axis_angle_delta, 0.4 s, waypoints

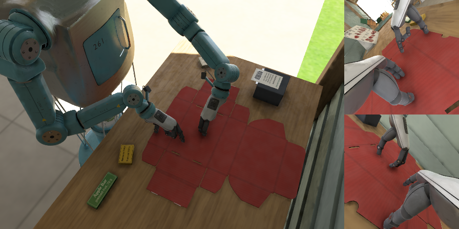R 387 -72 801, 11 0 -99, 99 0 11, 68, tips 15 -8 124, 15 105 123, 6 44 74. L 496 37 797, 0 0 -100, 1 100 0, 51, tips 16 -15 124, 21 -79 125, 4 -83 125. Base. Camera 635 -550 1689, -26 52 -81, 90 44 0

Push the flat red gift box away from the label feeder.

right position: 0.0 0.0 0.7; rotation: 0.02 -1.00 0.00 7.0; gripper: 6.2; thumb: 0.1 0.5 0.1; index: 0.0 0.0 0.0; middle: 0.0 0.0 0.1
left position: -0.2 0.2 -0.9; rotation: 0.76 0.64 -0.12 0.5; gripper: 5.9; thumb: 0.0 0.4 0.0; index: 0.1 -0.4 0.1; middle: 0.0 -0.1 0.0
base: 0.0 0.0 0.0
